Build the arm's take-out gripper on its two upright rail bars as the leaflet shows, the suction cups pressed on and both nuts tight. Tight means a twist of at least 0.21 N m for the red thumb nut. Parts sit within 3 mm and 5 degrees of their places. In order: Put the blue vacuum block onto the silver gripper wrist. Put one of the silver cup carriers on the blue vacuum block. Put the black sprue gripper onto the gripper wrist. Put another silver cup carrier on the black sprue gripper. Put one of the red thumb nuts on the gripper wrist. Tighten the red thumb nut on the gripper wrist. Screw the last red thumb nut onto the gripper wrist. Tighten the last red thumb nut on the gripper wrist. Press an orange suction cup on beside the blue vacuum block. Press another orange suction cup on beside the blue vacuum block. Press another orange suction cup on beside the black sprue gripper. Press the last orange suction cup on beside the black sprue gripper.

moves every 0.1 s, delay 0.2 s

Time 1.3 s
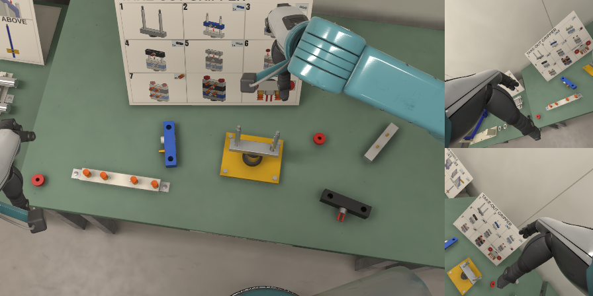C572 R521672343500600500490500600096t515488623i521606624m504606625e587653297 L426678300500600500509500400096t515512623i521394624m504394625e402681232

hold
R500497499e498504504 L500497499
R500489498e494506508 L500489499e500496506
R500480498e490504508 L500480498e500493513
R500475499501500500500e488499505 L500477499500500500500e501489515
R500476500e486497502 L500476500e502486514
R500480501e486498501 L500479501e503489515
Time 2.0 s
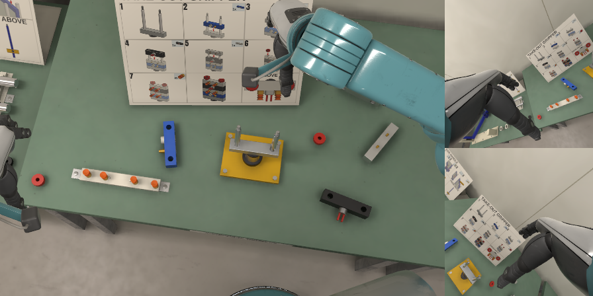C572 R521664343500600501490499600096t515488623i521606624m504606625e583654299 L426671299500600500509500400096t515512623i521394624m504394625e403678236

R500488502499500500500e487502503 L500486502e502493514
R499496503e490505503 L500495503e501499511
Re494506502 L500500501e501502506
R500502500
hold
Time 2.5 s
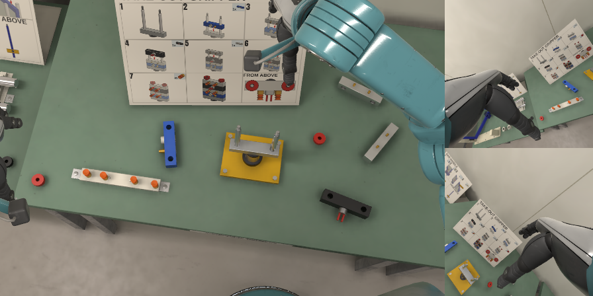C572 R521658343499600500490500600096t515488623i521606624m504606625e578655300 L426665300500600500509500400096t515512623i521394624m504394625e404675242

hold
B500498502
B501489510
B503475523
B505465532
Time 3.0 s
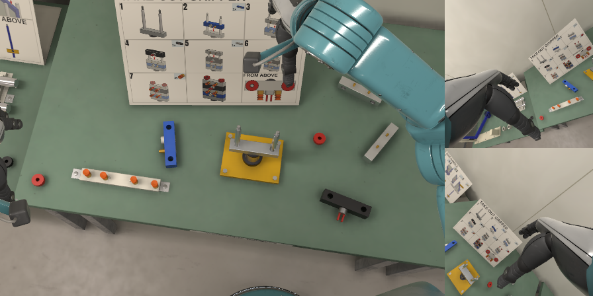C572 R520658343500600500489500599096t515488623i521606624m504606625e578655301 L426665299500600500511500401096t515512623i521394624m504394625e405675241

B505465531
B503476521
hold
R495500499
hold
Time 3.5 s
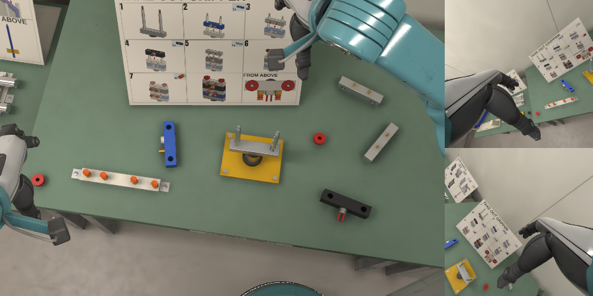C572 R524658345499600500480500598096t515488623i521606624m504606625e584655308 L434665293499600500519500402096t515512623i521394624m504394625e417675233

hold
hold
hold
hold
hold
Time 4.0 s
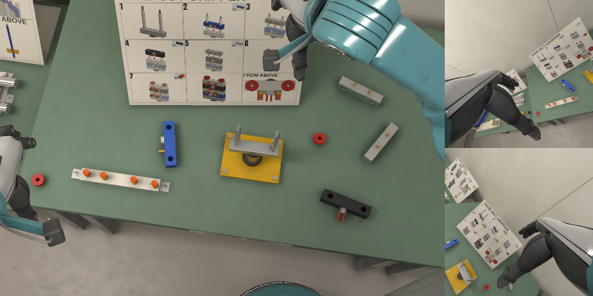C572 R523658345500600500481500598096t515488623i521606624m504606625e584655308 L433665293500600500519500402096t515512623i521394624m504394625e416675233

hold
L504510506501505501500t500499500i500501500m500501500e499501492
L507522513501510502500t500494501i500504501m500502500e497507486
L511532518502514503500t500499500i500501500
L513537522503517503500t500493501i500505501
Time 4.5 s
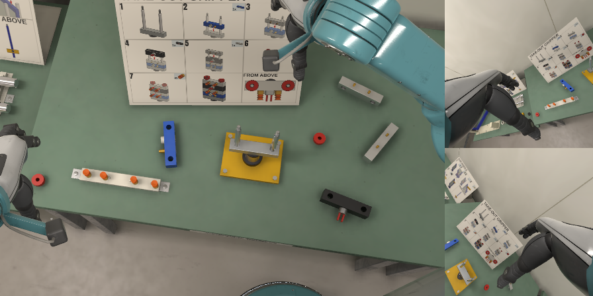C572 R523658345500600500481500598096t515488623i521606624m504606625e584655308 L434669295498600501512501401096t515510624i521396625m504395625e416677230

L514540523503519503500t500487502i500510502m500504500
L514540523503519503500t500495501i500505501m500505500
L514540523503519503500i500502500m500505500
L514540523503519503500t500501499i500501499m500505500
L514540523503518503500m500505500
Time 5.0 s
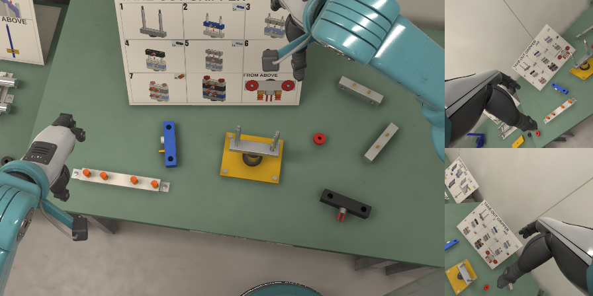C572 R523658345500600500481500598096t515488623i521606624m504606625e584655308 L441690307493600507479506402085t515501625i521404626m504400625e415683226

L514540524503518503500t500497500i500501500m500502500
L514540524503519503500t500483501i500510501m500507500
L514540523503519503500t500496500i500505500m500505500
L514540523503518504500t500499499i500502499m500505500
L514540523503518504500t500502499i500501499m500505500
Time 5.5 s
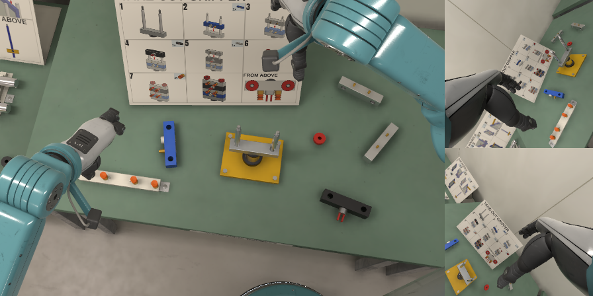C572 R523658345500600500481500598096t515488623i521606624m504606625e584655308 L449711320491599515447508416066t516491625i521412626m504408625e415689231

L513540523503518503500t500496500i500502500m500503500e505513520
L513540523503518503500t500484499i500511500m500506499
L513540523503518504500t500497500i500504500m500504500
L514540523503519504500t500494500i500505500m500504500
L514540523503519504500t501486498i500511499m500508500
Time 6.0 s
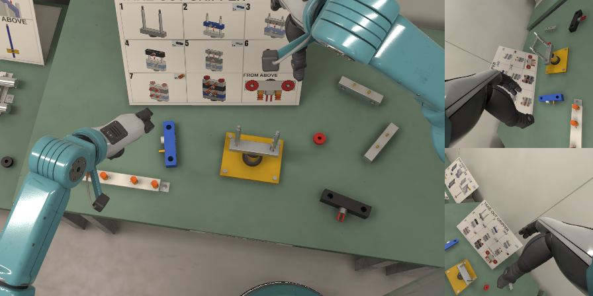C572 R523658345500600500481500598096t515488623i521606624m504606625e584655308 L456732333491597522422507438053t515485624i521418625m504415625e419698242

L513540523503518504500t500499500i500503500m500502500
L513540523503518504500t500502500i500501500m500501500
L513540523503518504500t499505501i500499501m500502501
L514539523503519503500t500498500i500502500m500501500
L513538522503518503500t500490499i500507499m500503500
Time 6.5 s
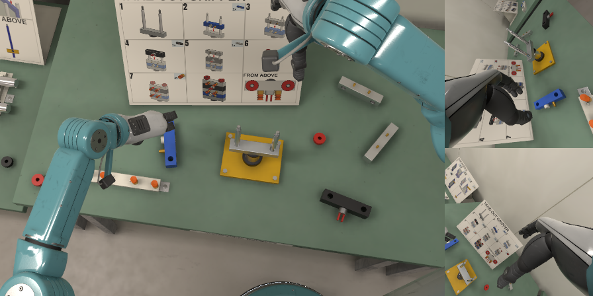C572 R523658345500600500481500598096t515488623i521606624m504606625e584655308 L463754345494595530405504469048t515483624i521422625m504419625e428709257

L511532519503515503500t500499500i500502500m500504500
L508524514502511503500t500494499i500505499m500504499
L504512508501506502500t500504500i500498500m500503500
hold
hold
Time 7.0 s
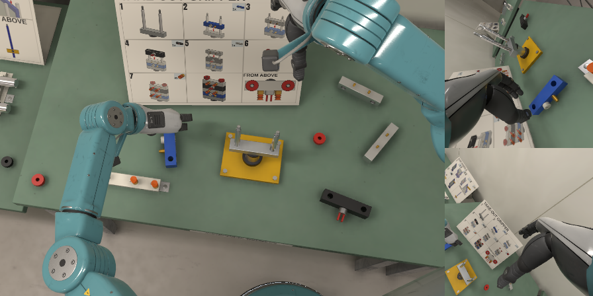C572 R523658345500600500481500598096t515488623i521606624m504606625e584655308 L469769354498594534400501492036t515477624i521428625m504425625e440715270

L500500500
L500502500
L500512500e501501500
L500522500t500498500i500502500m500503500e505505501
L500526500t500497500i500501500m500501500
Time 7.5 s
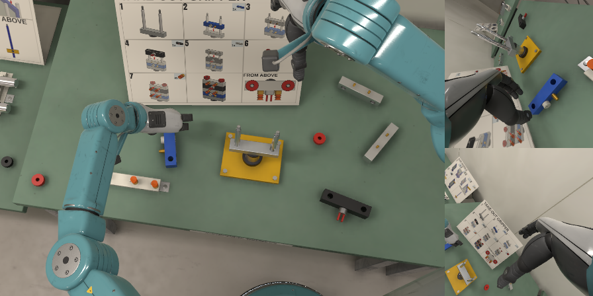C572 R523658345500600500481500598096t515488623i521606624m504606625e584655308 L469771354498594534400500492041t515481624i521425625m504425625e440715270

L500524499t500490499i500505499m500503499
L500515500t500497500i500503500m500504500
L500506500t500498501i500503501
L500502500t500499501i500502501m500504501
Li500504500m500505500
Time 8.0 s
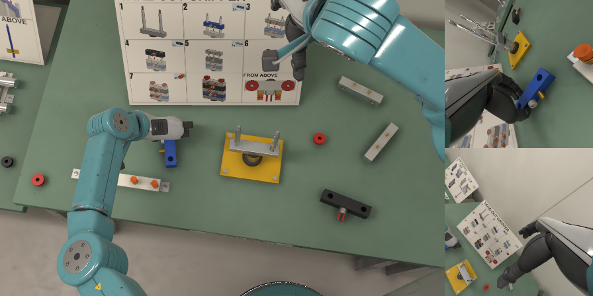C572 R523658345500600500481500598096t515488623i521606624m504606625e584655308 L469780354498594534400500492031t515476624i521429625m504430625e444719271

L500501500t500496500i500506500m500505500
L500502500t500495500i500505500m500505500
Lt499500500i500505500m500505500
Lt500499500i500501500m500501500
Lt501488497i500507498m500503498
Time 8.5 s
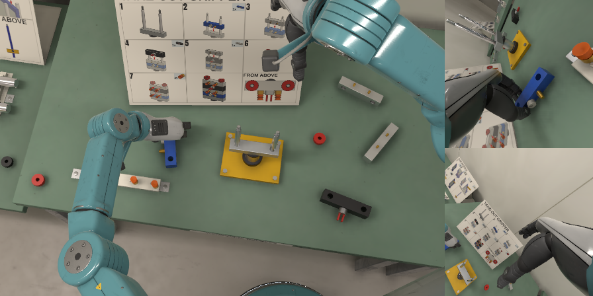C572 R523658345500600500481500598096t515488623i521606624m504606625e584655308 L469781354498594534400500492024t515474625i521436626m504436626e444719271

Lt502477493i499512496m500505497
Lt503472490i499516494m500508496
hold
L501494500500499500500i500516494m500509497
L501484499
L504473496500495500500
L511467491500489500500
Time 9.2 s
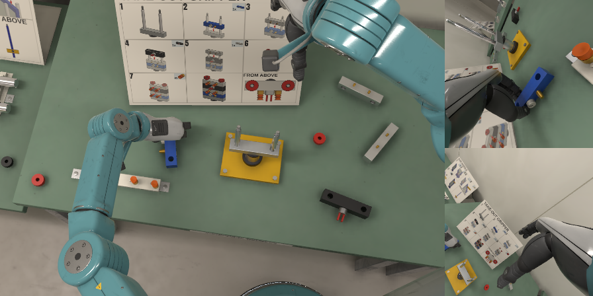C572 R523658345500600500481500598096t515488623i521606624m504606625e584655308 L469779354497594534400500491020t515471624i521436625m504436625e443718270

L517464486499484499500
L520464484499482498500
L521466483499481498500
L521467483499481498500e485482489
L521467483499481498500
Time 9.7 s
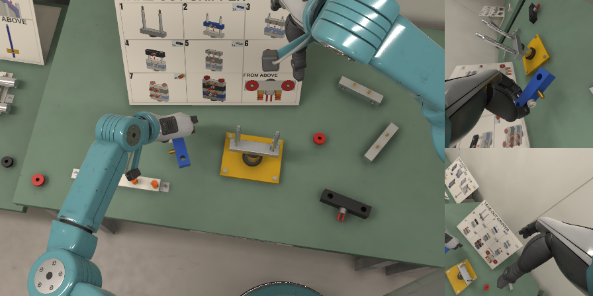C572 R523658345500600500481500598096t515488623i521606624m504606625e584655308 L476762348490594532405501468020t515471624i522436625m504436625e431712260

L521466484499481498500
L521467484498481498500
L521469486498481498500
L521471488498481499500
L521472490498481499500
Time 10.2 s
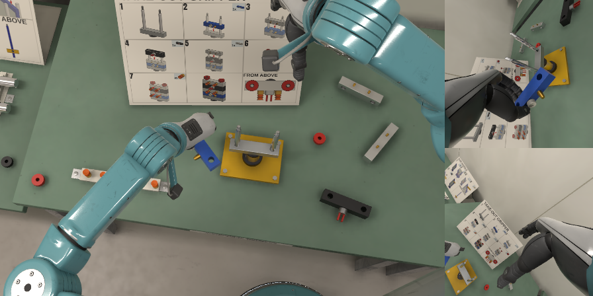C572 R523658345500600500481500598096t515488623i521606624m504606625e584655308 L486745339482595525422502437020t515471624i522436625m504436625e428705260

L522475492499481499500
L522478495499481499500
L522481498499481498500
L523483501498481498500
L524488505498481499500
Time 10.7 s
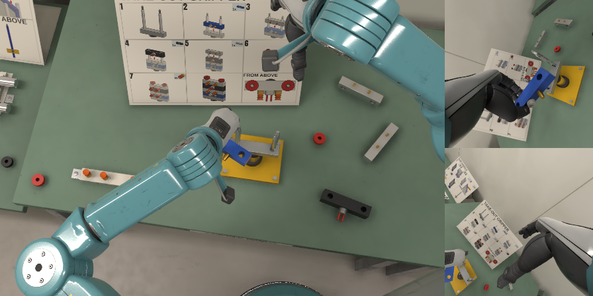C572 R523658345500600500481500598096t515488623i521606624m504606625e584655308 L497732334476596516448502414020t515471624i522436625m504436625e436702271

L524492509499481499500
L522497511499483499500
L518500512499487500500
L512501509500491500500
L505501504
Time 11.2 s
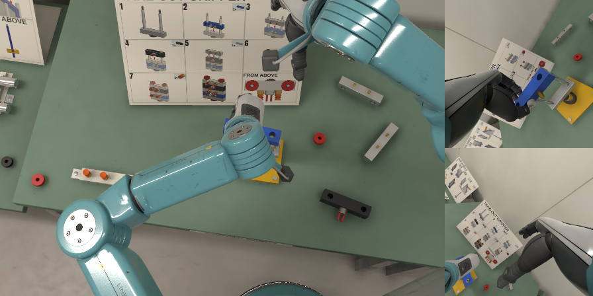C572 R523658345500600500481500598096t515488623i521606624m504606625e584655308 L509727338475597505479500402020t515471624i522436625m504436625e452700284

L501500501
hold
hold
L499505500501501501500
L498510500501501502500
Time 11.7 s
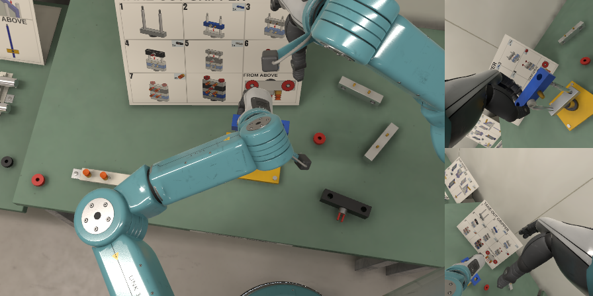C572 R523658345500600500481500598096t515488623i521606624m504606625e584655308 L511728339474597504485500401020t515471624i522436625m504436625e455700286

L498514500501501502500
L500517500e498506497
L500524500e498509496
L500529500e498513495
L500533500
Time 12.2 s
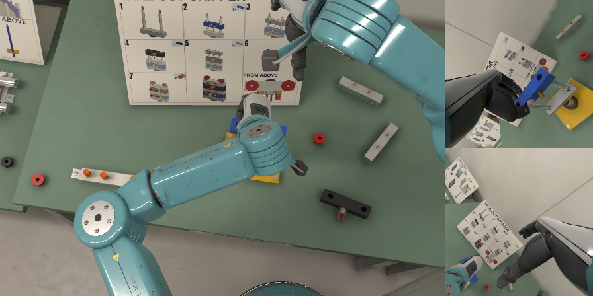C572 R523658345500600500481500598096t515488623i521606624m504606625e584655308 L510736340472596506483501401020t515471624i522436625m504436625e454703284

L500533500
L500533500
L500531499
L500524499
L500516500
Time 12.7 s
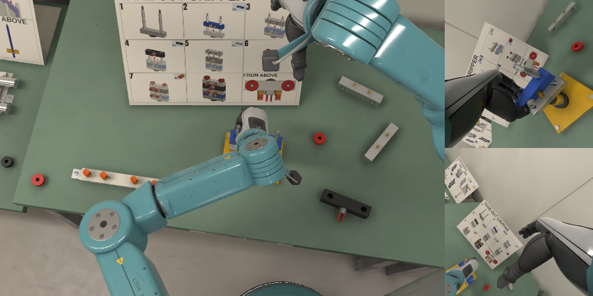C572 R523658345500600500481500598096t515488623i521606624m504606625e584655308 L510754339472596506483501401020t516471624i522436625m504436625e454712281

L500508500
hold
hold
hold
R507510500499498500500t500502501i500498501m500499500e512505507 Lt501487496i499509497m500505498
R514521501499496499500t500509503i500495502m500497501e526512513 L500499500t500499500i500501500m500501500
